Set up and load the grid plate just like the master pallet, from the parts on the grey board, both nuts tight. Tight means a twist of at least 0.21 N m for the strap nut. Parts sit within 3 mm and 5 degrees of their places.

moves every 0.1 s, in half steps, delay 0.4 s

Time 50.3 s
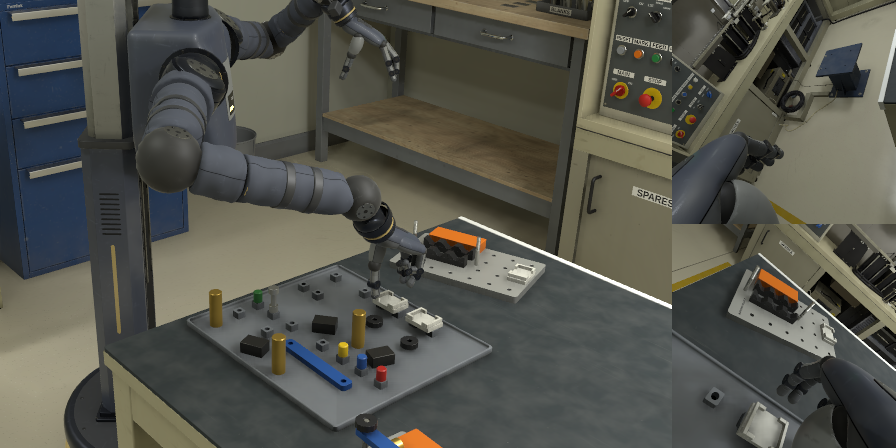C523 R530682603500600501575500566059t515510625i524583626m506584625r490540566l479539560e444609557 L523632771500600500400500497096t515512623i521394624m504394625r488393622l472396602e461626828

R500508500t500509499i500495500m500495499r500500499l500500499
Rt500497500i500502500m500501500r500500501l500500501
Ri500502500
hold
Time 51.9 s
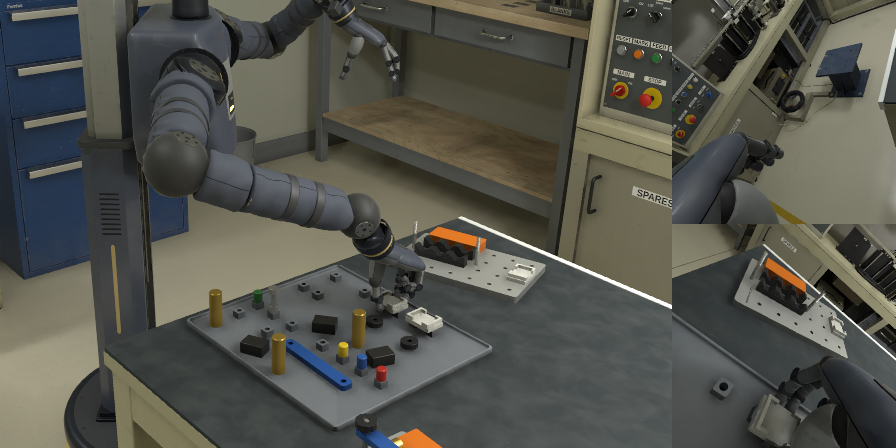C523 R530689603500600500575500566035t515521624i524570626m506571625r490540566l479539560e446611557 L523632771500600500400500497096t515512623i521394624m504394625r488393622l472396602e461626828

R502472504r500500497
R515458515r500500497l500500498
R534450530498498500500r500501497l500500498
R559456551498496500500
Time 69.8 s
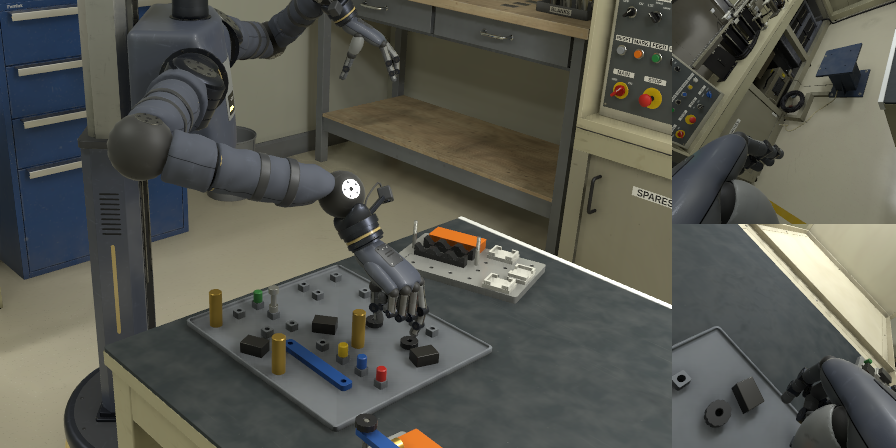C523 R530676562499600500585500447031t515515624i515579625m506543574r490540566l479539559e434604557 L523632771500600500400500497096t515512623i521394624m504394625r488393622l472396602e461626828

R516502501500444500500
R516506501500446500500
R516510501500448500500
R514514501500456500500
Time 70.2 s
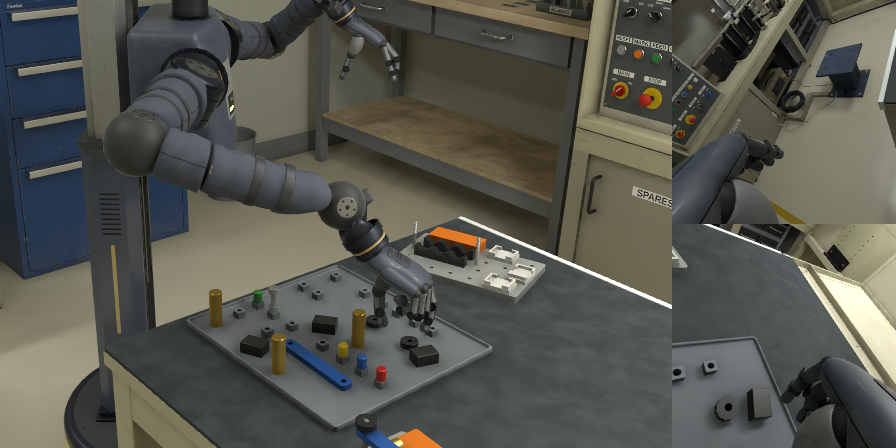C523 R533676562500600500599500487031t515515624i515579625m506543574r490540566l479539559e433603557 L523632771500600500400500497096t515512623i521394624m504394625r488393622l472396602e461626828

R512518503500466498500
R506524502500480498500
R502524500500492500500
R500514500
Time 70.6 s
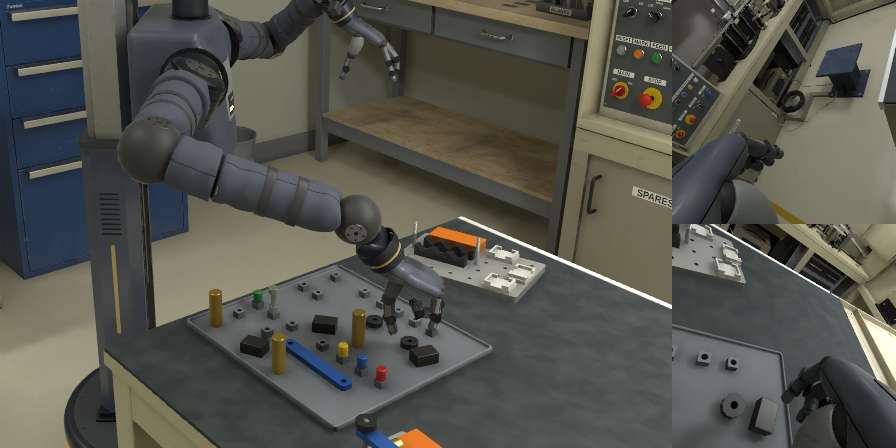C523 R536678562500600500596500527031t515515624i515579625m506543574r490540566l479539559e438606556 L523632771500600500400500497096t515512623i521394624m504394625r488393622l472396602e461626828

hold
hold
hold
R500486502
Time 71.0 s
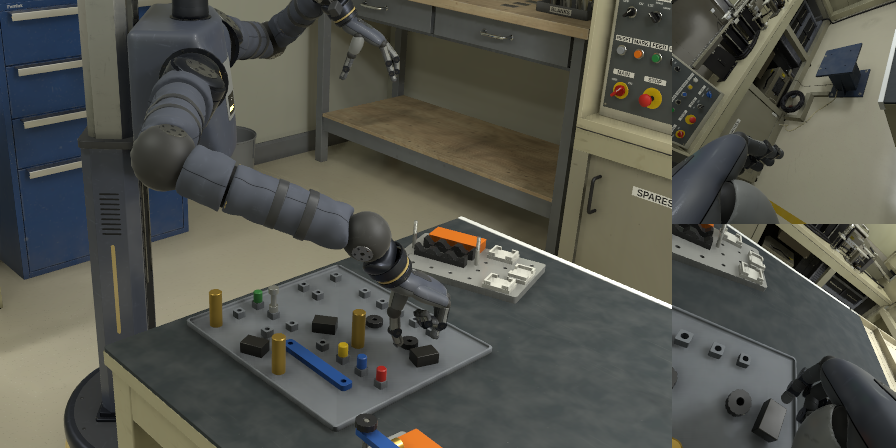C523 R538682562500600500592500539031t515515624i515579625m506543574r490540566l479539559e442608556 L523632771500600500400500497096t515512623i521394624m504394625r488393622l472396602e461626828

R504474502
R514480501
R524496503
R518516501
R506524502
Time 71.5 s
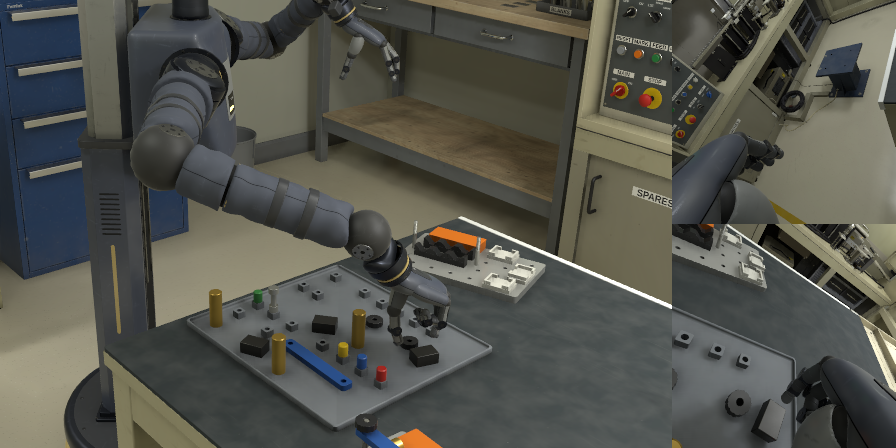C523 R538680563500600500592500539031t515515624i515579625m506543574r490540566l479539559e442608556 L523632771500600500400500497096t515512623i521394624m504394625r488393622l472396602e461626828

R500516500
hold
hold
hold
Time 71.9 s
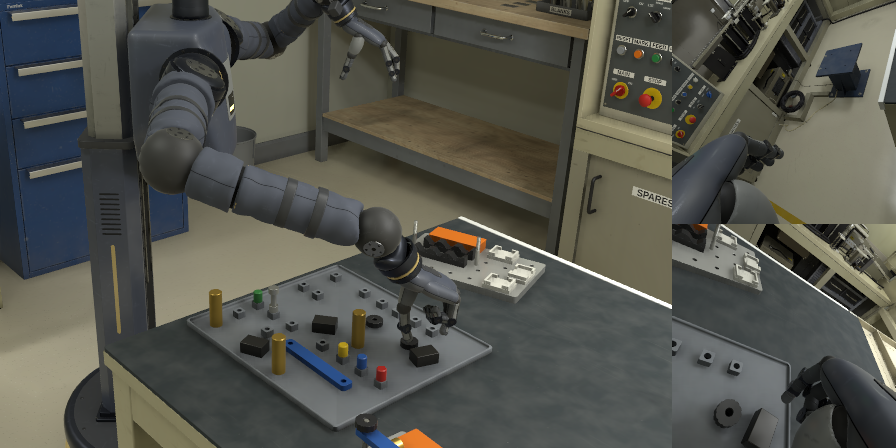C523 R542681563500600500592500539031t515515624i515579625m506543574r490540566l479539559e445609557 L523632771500600500400500497096t515512623i521394624m504394625r488393622l472396602e461626828

R500510500
R502518500498498500500
R502524500
R500526500500500500500
R500522500
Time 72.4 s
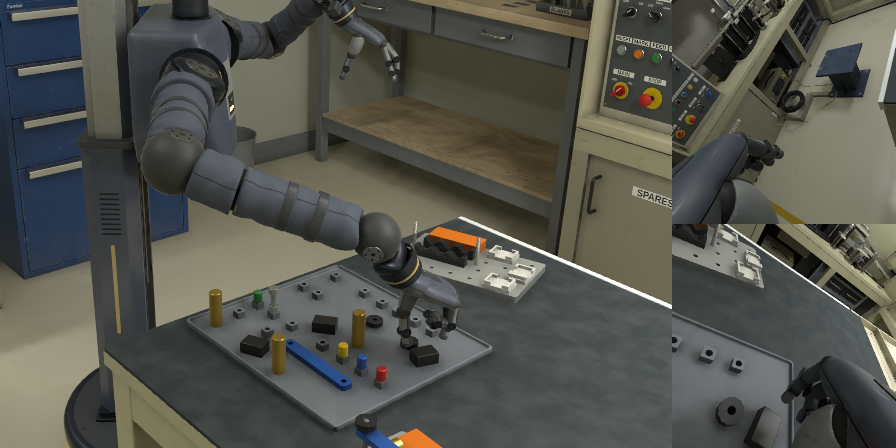C523 R542682563500600500592500539031t515515624i515579625m506543574r490540566l479539559e445610557 L523632771500600500400500497096t515512623i521394624m504394625r488393622l472396602e461626828

R500514500
hold
hold
hold
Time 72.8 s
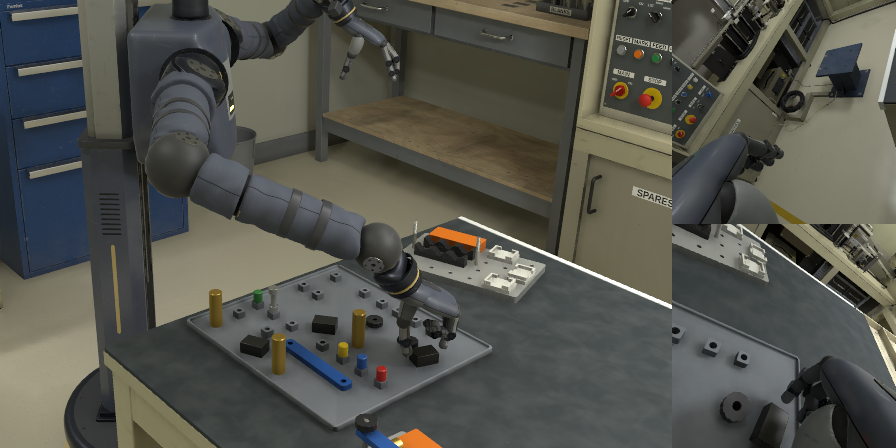C523 R542687563500600500592500540031t515515624i515579625m506543574r490540566l479539559e447611557 L523632771500600500400500497096t515512623i521394624m504394625r488393622l472396602e461626828

Rt500505500i500495500
hold
Rt500505500i500495500
Rt500504500i500495500
Rt500499500i500495500
